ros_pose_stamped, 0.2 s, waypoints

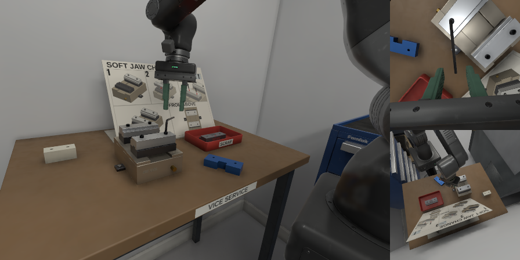R 544 44 153, -10 13 -99, 80 60 0, 35. Camera 133 419 265, 62 -72 -31, -74 -67 7
pose: {position: {x: 0.5443, y: 0.0441, z: 0.1528}, orientation: {x: -0.448, y: -0.890, z: -0.036, w: 0.072}}
gripper: {position: 0.0355}

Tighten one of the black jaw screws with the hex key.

pose: {position: {x: 0.5429, y: 0.0463, z: 0.1352}, orientation: {x: -0.448, y: -0.890, z: -0.035, w: 0.072}}
gripper: {position: 0.0235}
